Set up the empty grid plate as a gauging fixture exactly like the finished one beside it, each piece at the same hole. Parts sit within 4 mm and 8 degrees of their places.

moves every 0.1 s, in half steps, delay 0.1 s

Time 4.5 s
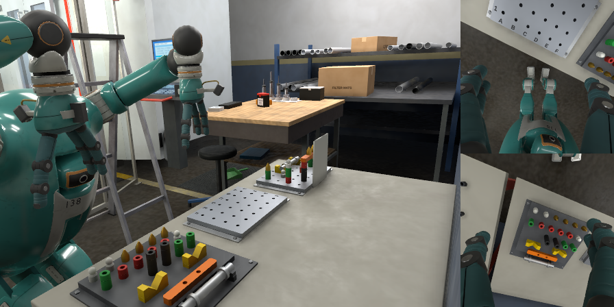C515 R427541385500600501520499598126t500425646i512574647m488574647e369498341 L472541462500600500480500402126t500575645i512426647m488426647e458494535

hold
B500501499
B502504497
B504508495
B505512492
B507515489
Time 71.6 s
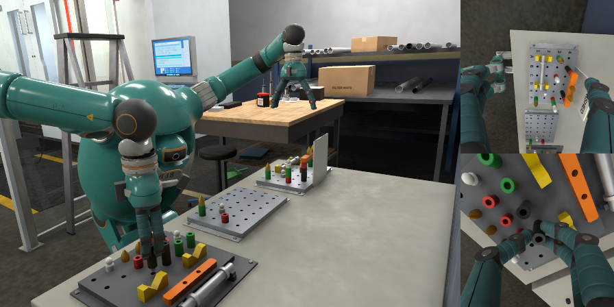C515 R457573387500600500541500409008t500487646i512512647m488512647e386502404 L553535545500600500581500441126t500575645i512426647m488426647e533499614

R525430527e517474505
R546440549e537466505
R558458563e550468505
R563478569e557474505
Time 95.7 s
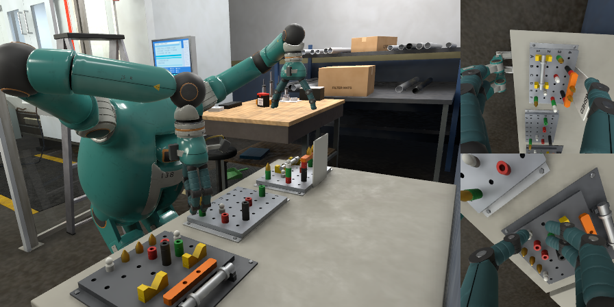C515 R475566412500600500541500409021t500481646i512519646m488519647e404494405 L553535545500600500581500441126t500575645i512426647m488426647e533498614

R448512425e449516497
R456522435
R467528451
R480528471
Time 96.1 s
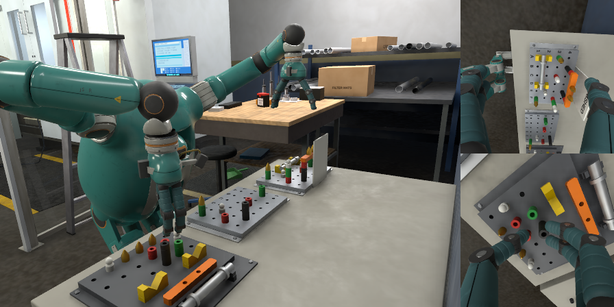C515 R464570397500600501541501409021t500481646i512519646m488519647e392499404 L553535545500600500581500441126t500575645i512426647m488426647e533499614

R493522490
hold
hold
hold
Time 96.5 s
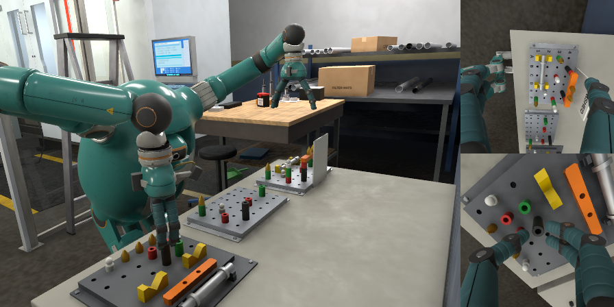C515 R462573394500600500541500409021t500481646i512519646m488519647e390501403 L553535545500600500581500441126t500575645i512426647m488426647e533499614

R500500500
R500502500
R499510502
R499516502
R500516500
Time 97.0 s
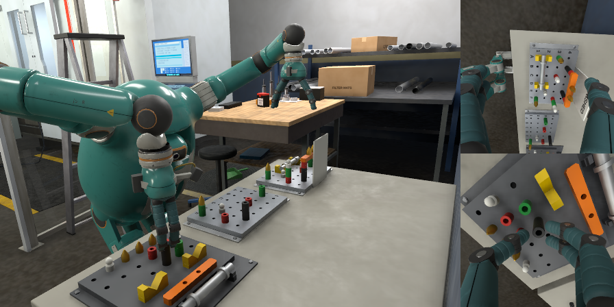C515 R462575395500600500541500409021t500481646i512519646m488519647e390501403 L553535545500600500581500441126t500575645i512426647m488426647e533499614

R500514500
R500514500
R500512500
R500508500
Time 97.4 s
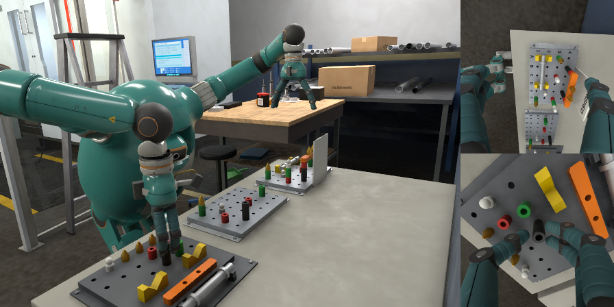C515 R462578395500600500541500409021t500481646i512519646m488519647e391502403 L553535545500600500581500441126t500575645i512426647m488426647e533499614

hold
hold
Rt500504500i500496500m500494499
Rt500505500
Rt500505500i500496500m500494500
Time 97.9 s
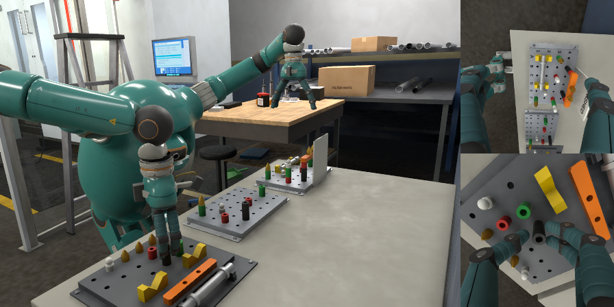C515 R462578395500600500541500409020t500481646i512518646m488518647e391502403 L553535545500600500581500441126t500575645i512426647m488426647e533499614

Rt500505500i500495500m500495500
Rt500505500m500495500
Rt500500499i500495500m500500499
Rt500503499i500499500m500497499
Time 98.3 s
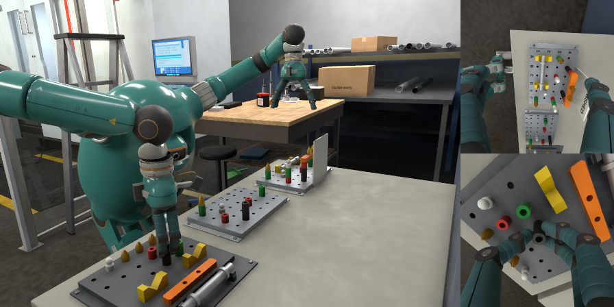C515 R462578395500600500541500409010t500486646i512513647m488513647e391502403 L553535545500600500581500441126t500575645i512426647m488426647e533499614

Rt500506497i500497498m500495498
Rt500508497i500497498m500494498
Ri500496498
hold
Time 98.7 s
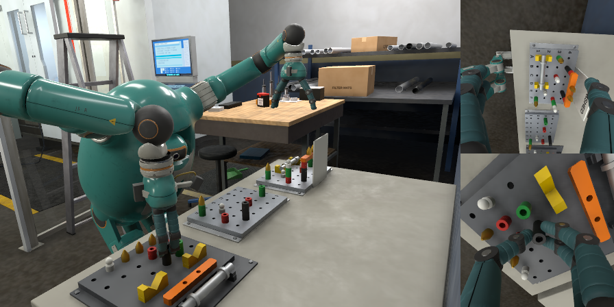C515 R462578395500600500541500409009t500487645i512513646m488513647e391502403 L553535545500600500581500441126t500575645i512426647m488426647e533499614

hold
R500484500
R501464503
R507446510
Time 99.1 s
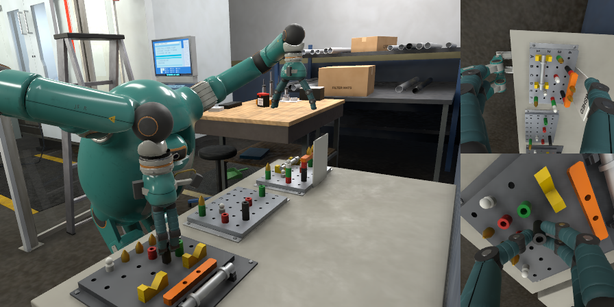C515 R462576395500600500541500409009t500487645i512513646m488513647e391502403 L553535545500600500581500441126t500575645i512426647m488426647e533499614

R518436519
R537444540e532470507
R555458564
R564472574
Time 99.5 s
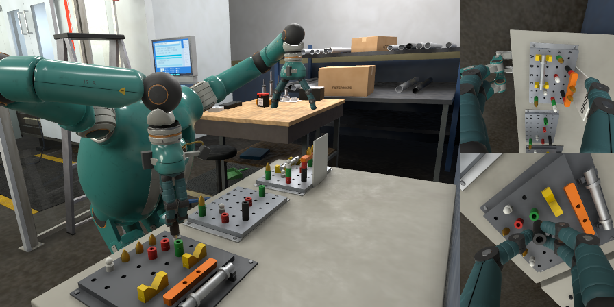C515 R468564401500600500541500409009t500487645i512513646m488513647e393498404 L553535545500600500581500441126t500575645i512426647m488426647e533498614

R567482577
R567490577e574474515
R567494577e576474520
R567498577e577480523
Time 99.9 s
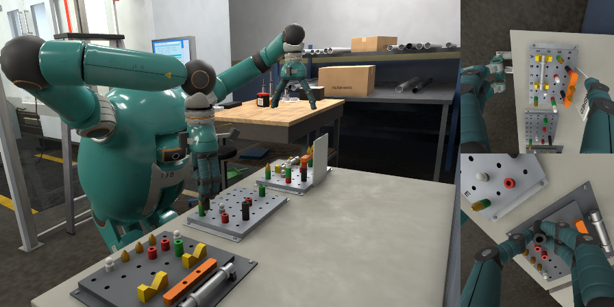C515 R485560420499600500541500409009t500487645i512513646m488513647e413490408 L553535545500600500581500441126t500575645i512426647m488426647e533498614

R567502577e577484528
R565504575
R567508577
R567512577499500497500
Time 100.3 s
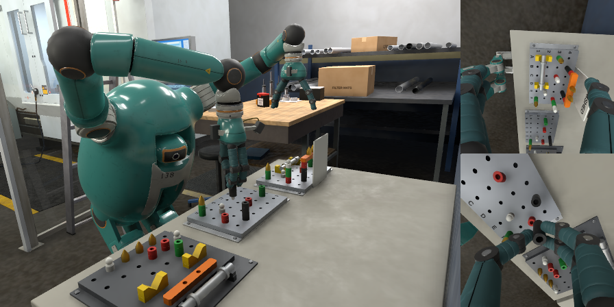C515 R498561435499600500541501409009t500487645i512513646m488513647e426488412 L553535545500600500581500441126t500575645i512426647m488426647e533499614

R565518577e579500544
R564524574e578504547
R561530570e575512548
R549538557
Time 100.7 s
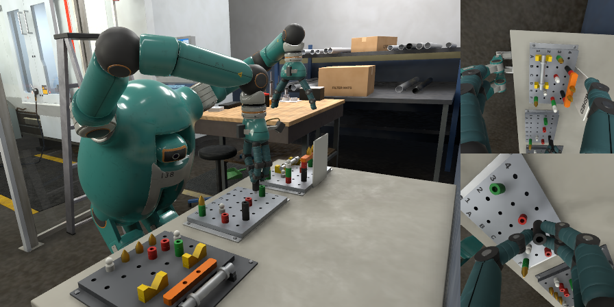C515 R512565452499600500541500409009t500487645i512513646m488513647e444488422 L553535545500600500581500441126t500575645i512426647m488426647e533498614

R533542539
R517534521
R504524506
R498512499
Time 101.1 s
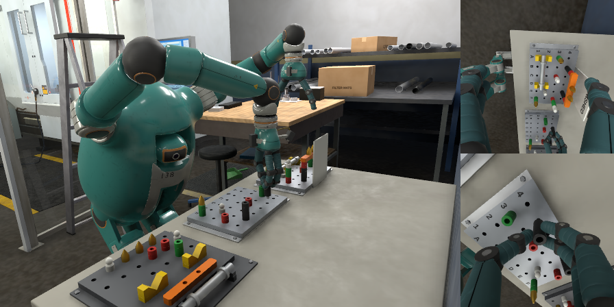C515 R518573459500600500541500409008t500487645i512513646m488512647e455493428 L553535545500600500581500441126t500575645i512426647m488426647e533499614

R498504499500498500500
hold
hold
R502502501498500504500
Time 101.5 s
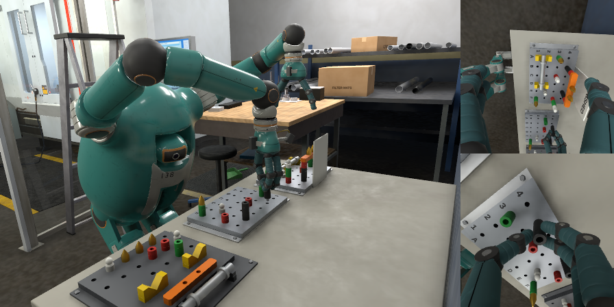C515 R518574459500600500541500409008t500487645i512513646m488512647e455494427 L553535545500600500581500441126t500575645i512426647m488426647e533498614

R502506501496500505500
R500510500496500505500
R500510500
R500510500
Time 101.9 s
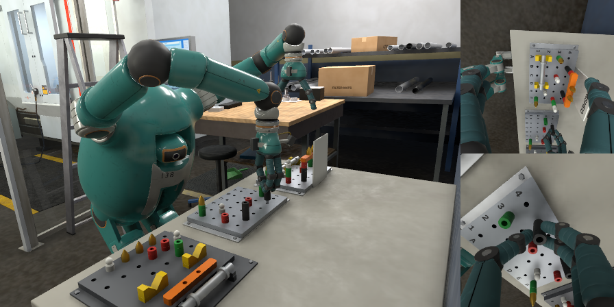C515 R518576459496600498542499409008t500487645i512513646m488512647e457494429 L553535545500600500581500441126t500575645i512426647m488426647e533499614

R500510500
R500510500
R500508500
R500506500
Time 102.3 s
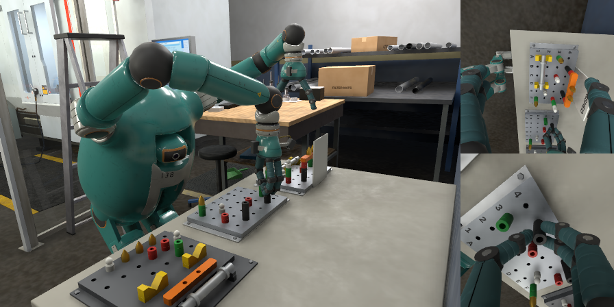C515 R518578459496600497542499409008t500487645i512513646m488512647e458495429 L553535545500600500581500441126t500575645i512426647m488426647e533499614

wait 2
Rt500504499m500496499
Rt500501500i500499500m500499500
Rt500499500i500501500m500501500
Rt500498500i500502500m500502500
Rt500497500i500504500m500504500
Rt500496500i500505500m500505500
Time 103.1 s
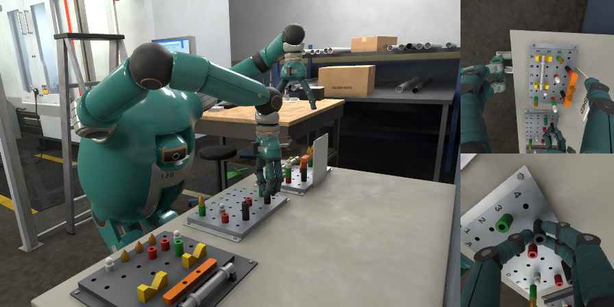C515 R518578459496600497542499409011t500486646i512514647m488514647e458496429 L553535545500600500581500441126t500575645i512426647m488426647e533499614

hold
Rt500497500i500502500
hold
hold
hold
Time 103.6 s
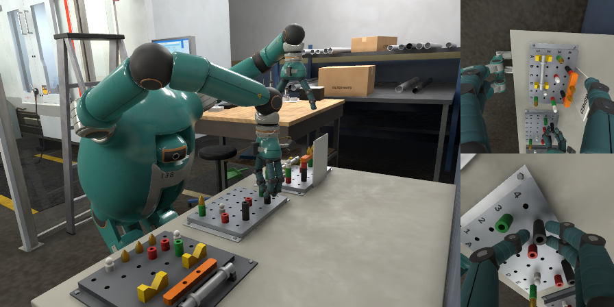C515 R518578459496600497542499409021t500481646i512518647m488518647e458496429 L553535545500600500581500441126t500575645i512426647m488426647e533499614

hold
R500482500
R497466497e490480502
R484454486e474472491
R468452473e458472477
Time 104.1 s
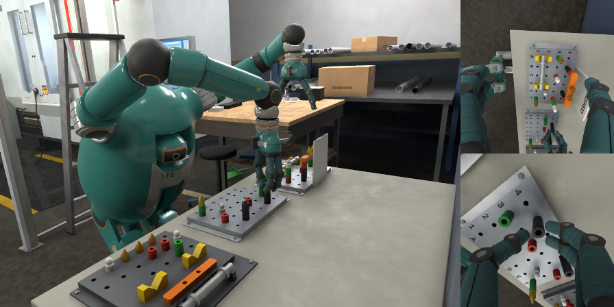C515 R518573458496600497542499409021t500481646i512518647m488518647e457494429 L553535545500600500581500441126t500575645i512426647m488426647e533498614

R450462454503500499500e441476461
R435478439e428484451
R429488432e418488449
R427498433
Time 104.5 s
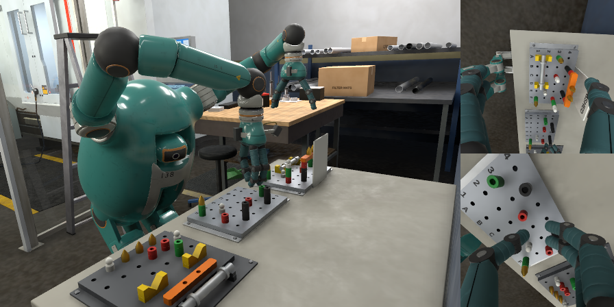C515 R506566448498600499542500409021t500481646i512518647m488518647e444488421 L553535545500600500581500441126t500575645i512426647m488426647e533498614

R429496434500500500500
R427500433
R428504431e414506467
R429508434500500500500
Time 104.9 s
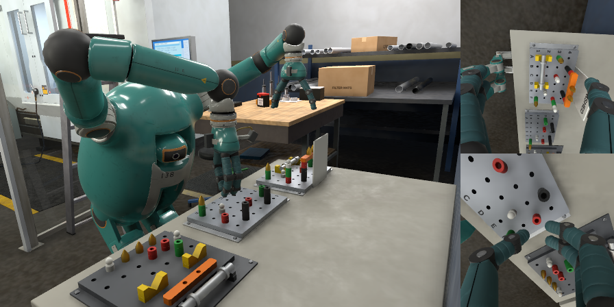C515 R490566433498600499542500409021t500481646i512518647m488518647e425489411 L553535545500600500581500441126t500575645i512426647m488426647e533498614

R429508434
R427512433
R429514434502500501500
R429518434
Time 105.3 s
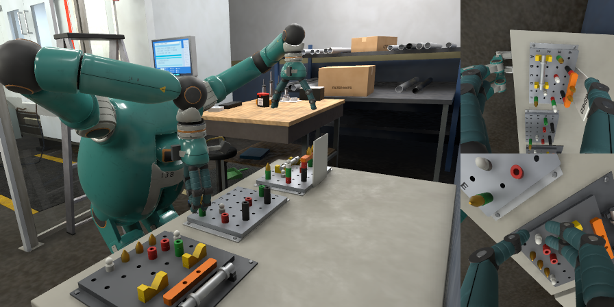C515 R474568418499600499542500409021t500481646i512518647m488518647e405493405 L553535545500600500581500441126t500575645i512426647m488426647e532498614

R429522434500500500500
R433528438
R444534449
R456536461
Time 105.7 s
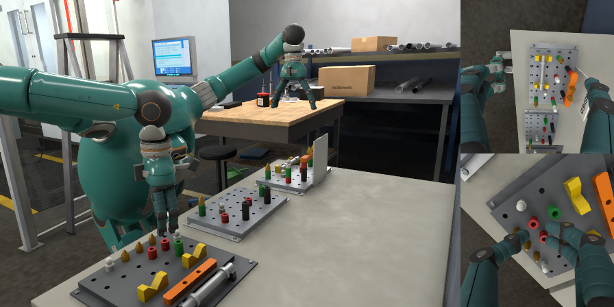C515 R459574404500600500542500409021t500481646i512518647m488518647e387501404 L553535545500600500581500441126t500575645i512426647m488426647e532498614

R477530479500500500500
R492522492
R501512498
R502504501
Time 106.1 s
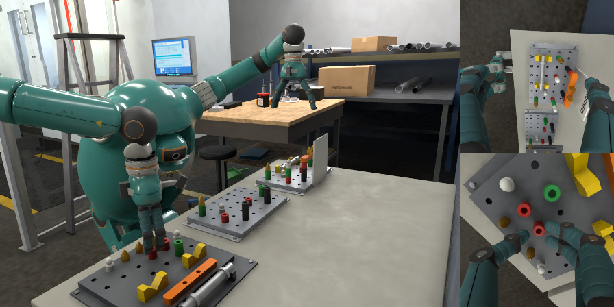C515 R454580400500600500542500409021t500481646i512518647m488518647e382504404 L553535545500600500581500441126t500575645i512426647m488426647e532498614

R500500500
hold
R500500500
R500508500
R500516500e504496500
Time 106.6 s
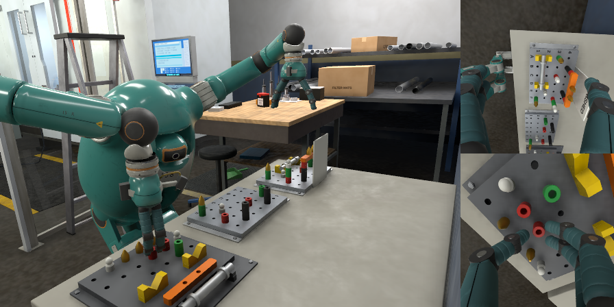C515 R454580400500600500542500409021t500481646i512518647m488518647e382504404 L553535545500600500581500441126t500575645i512426647m488426647e532498614

R500514500e506494501
hold
R500502500
R500502500
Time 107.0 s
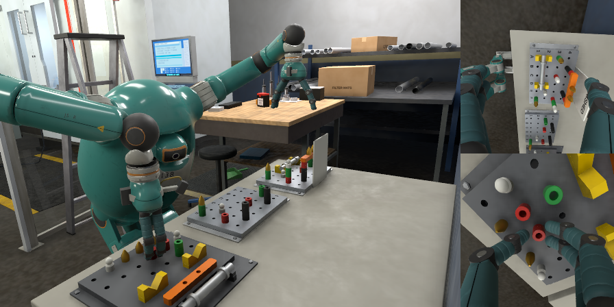C515 R454583400500600500542500409021t500481646i512518647m488518647e383503404 L553535545500600500581500441126t500575645i512426647m488426647e533498614

Rt500505500i500495500m500494500
hold
Rt500505500i500495500m500494500
Rt500505500i500495500m500494500
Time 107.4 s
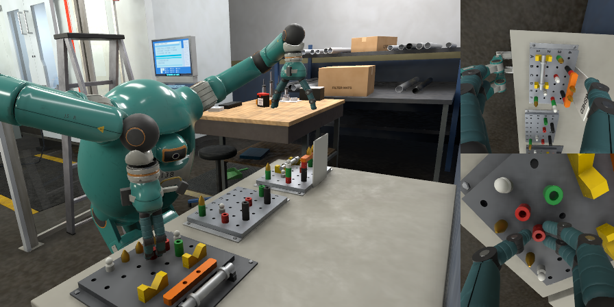C515 R454583400500600500542500409013t500485646i512515647m488514647e383503404 L553535545500600500581500441126t500575645i512426647m488426647e533498614

Rt500501500i500495500m500494500
Rt500501499i500499499m500498499
Rt500505498i500498499m500496498
Rt500509496i500496498m500495497
Rt500511496i500494498m500493497
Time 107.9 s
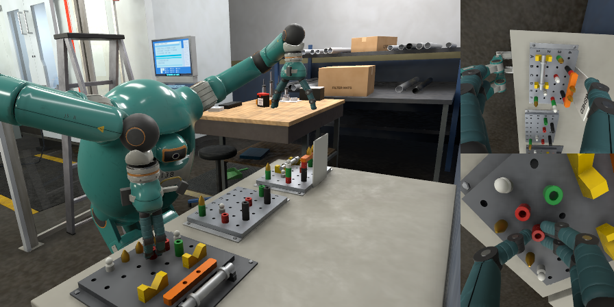C515 R454583400500600500542500409010t500485646i512512647m488512647e383503404 L553535545500600500581500441126t500575645i512426647m488426647e533498614

hold
Rt500508497m500492497
hold
hold
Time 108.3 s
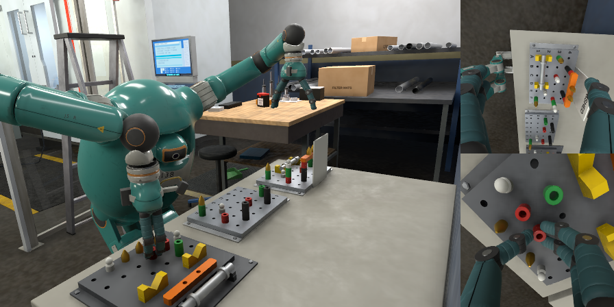C515 R454583400500600500542500409007t500488645i512512646m488512647e383503404 L553535545500600500581500441126t500575645i512426647m488426647e533498614

R500484500
R502466501
R511448509
R526436520
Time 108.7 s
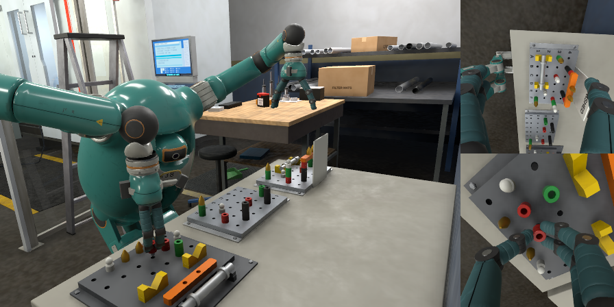C515 R455578401500600500542500409007t500488645i512512646m488512647e382503404 L553535545500600500581500441126t500575645i512426647m488426647e533498614

R545438533
R561448544
R569460552e570462505
R573470554e575462509
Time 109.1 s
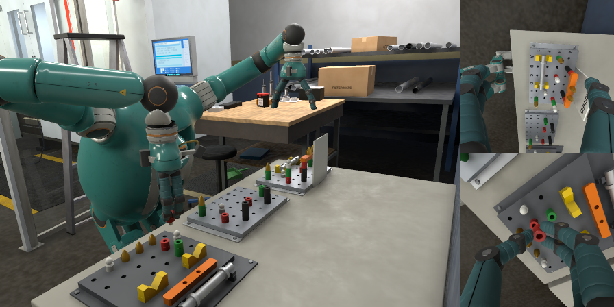C515 R465565409499600500542500409007t500488645i512512646m488512647e390498404 L553535545500600500581500441126t500575645i512426647m488426647e532498614

R574478556501502498500e578468512
R575482557e579474515
R575488557e582478518
R575494557e584482524
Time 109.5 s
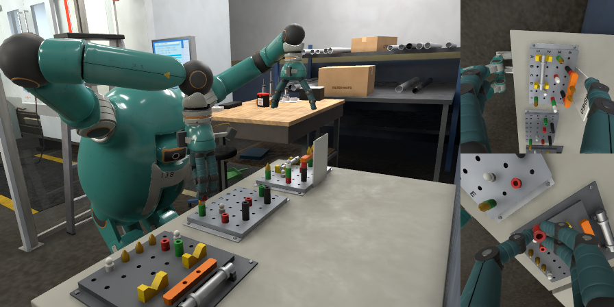C515 R484560423500600500541500409007t500488645i512512646m488512647e412490408 L553535545500600500581500441126t500575645i512426647m488426647e532498614

R575502557e585488526
R574508555e582496527
R562520547e570502524
R547530536e555508520
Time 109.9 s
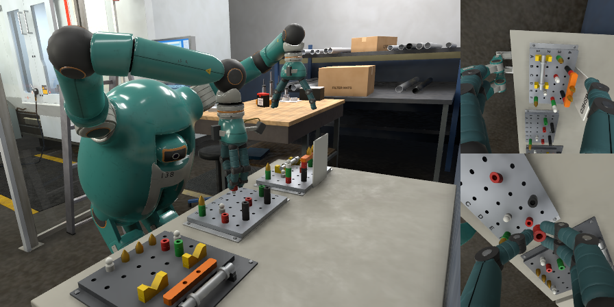C515 R498561433499600500541500409007t500488645i512512646m488512647e426488412 L553535545500600500581500441126t500575645i512426647m488426647e532498614

R526528520
R508522506
R500510500
hold
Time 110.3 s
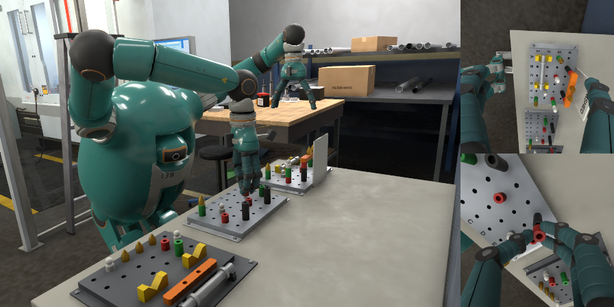C515 R503567437500600500541500409007t500488645i512512646m488512647e435490415 L553535545500600500581500441126t500575645i512426647m488426647e533499614

hold
hold
R500506500496500498500
R499510502495500498500
R499510502
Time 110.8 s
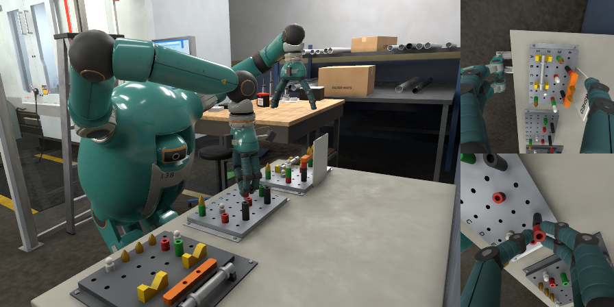C515 R503567437500600499541499409007t500488645i512512646m488512647e435490415 L553535545500600500581500441126t500575645i512426647m488426647e533499614

R499510502
R500512500
R500512500
R500510500
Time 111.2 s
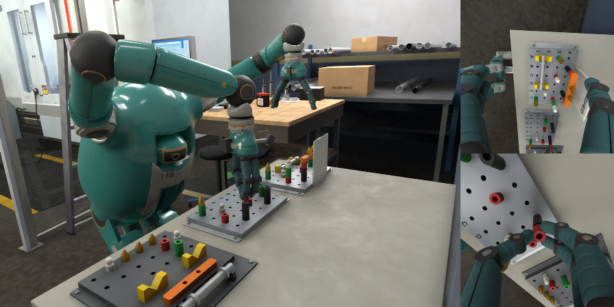C515 R503570437501600498541497409007t500488645i512512646m488512647e435490415 L553535545500600500581500441126t500575645i512426647m488426647e533499614

R500508500
hold
hold
Rt500505498i500495498m500493497
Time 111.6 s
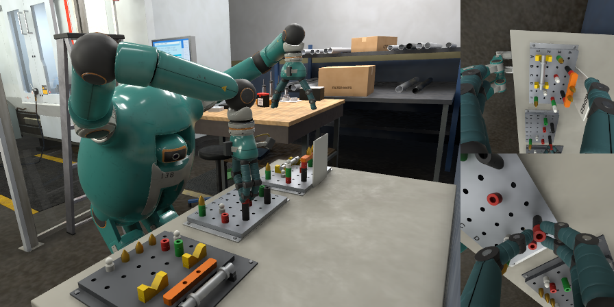C515 R503571437501600498541497409007t500488645i512512646m488512647e436491415 L553535545500600500581500441126t500575645i512426647m488426647e533499614

Rt500502499i500498499m500498499
Rt500499500i500501500m500501500
Rt500498500i500503500m500503500
Rt500497500i500504500m500504500
Rt500496500i500505500m500504500
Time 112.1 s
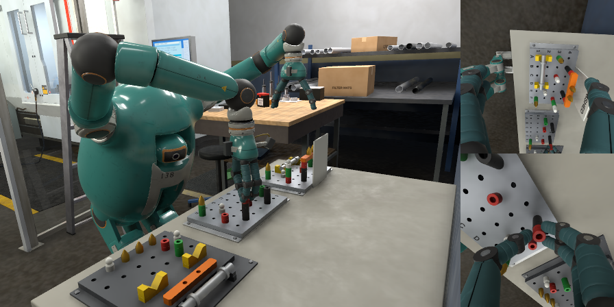C515 R503571437501600498541497409011t500485645i512514646m488514647e436491415 L553535545500600500581500441126t500575645i512426647m488426647e533499614

Rt500496500i500505500m500505500
Ri500503500m500503500
hold
Rt500499500
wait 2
